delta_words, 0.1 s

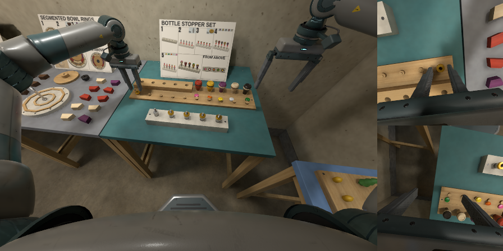R 353 321 439, -1 100 0, -99 -1 12, 128. L -282 419 559, 0 100 -1, -99 0 13, 42. Base. Camera 470, 0 80 59, 100 0 0

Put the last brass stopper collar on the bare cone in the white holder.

R right 0 L left 3 down 6 away 3 tipaway 0 B500500500
